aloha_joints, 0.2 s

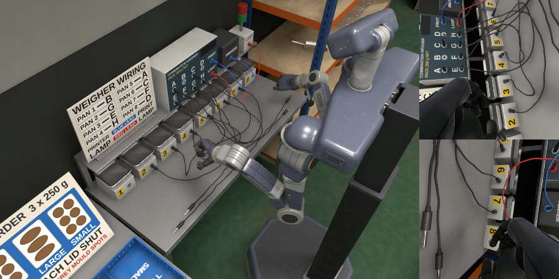R joints 98 -7 -57 115 25 -67 -101, 434 -396 100, 42 -60 -68, 78 62 -7, 13, tips 17 27 106, 17 67 108, 6 43 74, -10 40 66, -21 39 60. L joints 83 0 -59 133 29 -84 -84, 426 276 194, 57 42 -71, -60 80 -1, 13, tips 18 -28 107, 18 -67 108, 6 -44 74, -10 -41 66, -21 -39 59. Torso joints 590. Base. Camera -145 917 1236, 42 -53 -74, -79 -62 -1
[1.456, -0.003, -1.024, 2.328, 0.501, -1.461, -1.458, 0.13, 0.018, -0.028, 0.107, 0.018, -0.067, 0.108, 0.006, -0.044, 0.074, -0.010, -0.041, 0.066, -0.021, -0.039, 0.059, 1.719, -0.126, -0.995, 2.012, 0.443, -1.166, -1.767, 0.14, 0.017, 0.027, 0.106, 0.017, 0.067, 0.108, 0.006, 0.043, 0.074, -0.010, 0.040, 0.066, -0.021, 0.039, 0.060, 0.590, 0.000, 0.000, 0.000]

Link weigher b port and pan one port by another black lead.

[1.516, -0.260, -0.897, 2.297, 0.454, -1.405, -1.749, 0.13, 0.018, -0.028, 0.107, 0.018, -0.067, 0.108, 0.006, -0.044, 0.074, -0.010, -0.041, 0.065, -0.021, -0.039, 0.059, 1.652, -0.189, -0.896, 2.033, 0.385, -1.110, -1.734, 0.14, 0.017, 0.027, 0.106, 0.017, 0.067, 0.108, 0.006, 0.043, 0.074, -0.010, 0.040, 0.066, -0.021, 0.039, 0.059, 0.589, 0.000, 0.000, 0.000]
